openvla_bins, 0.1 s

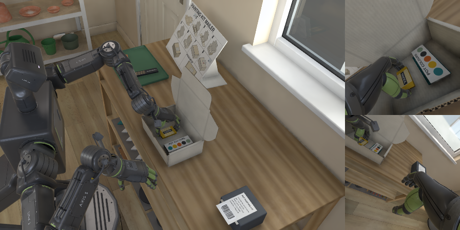R -118 222 1032, -2 71 71, 94 -23 25, 78, tips 15 1 124, 21 93 126, 4 93 126, -12 94 122, -27 93 108. L -23 70 1376, -2 71 71, -88 32 -35, 66, tips 15 -7 124, 24 -88 125, 6 -88 125, -10 -42 56, -22 -42 51. Base. Camera 1843, 2 -70 -71

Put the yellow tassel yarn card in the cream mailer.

128 128 128 128 128 128 206 128 128 128 128 128 128 128 128 128 128 128 128 128 128 128 127 127 128 128 128 128 136 128 128 128 128 128 128 128 128 128 128 128 128 128 128 128 128 128 128
